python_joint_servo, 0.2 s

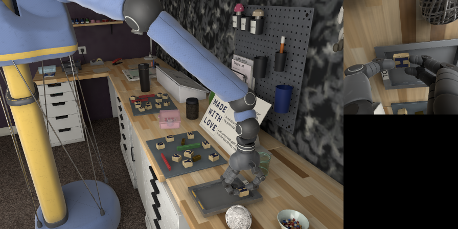R joints 66 67 -122 48 -40 24 -77, 542 -976 779, 0 0 -100, -95 31 0, 26, tips 0 -25 158, 15 27 160, -15 20 160. Torso joints 933. Base. Camera -36 -1573 1460, 41 82 -41, 89 -46 -4
arm.servo_j([1.151, 1.175, -2.122, 0.845, -0.690, 0.414, -1.336])
arm.gripper.move(0.026)
arm.move_thumb(0.000, -0.025, 0.158)
arm.move_index(0.015, 0.027, 0.160)
arm.move_middle(-0.015, 0.020, 0.160)
torso.move(0.933)
base.move(0.000, 0.000, 0.000)

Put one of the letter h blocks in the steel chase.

arm.servo_j([1.129, 1.163, -2.117, 0.822, -0.675, 0.427, -1.331])
arm.gripper.move(0.011)
arm.move_thumb(0.000, -0.017, 0.155)
arm.move_index(0.015, 0.015, 0.154)
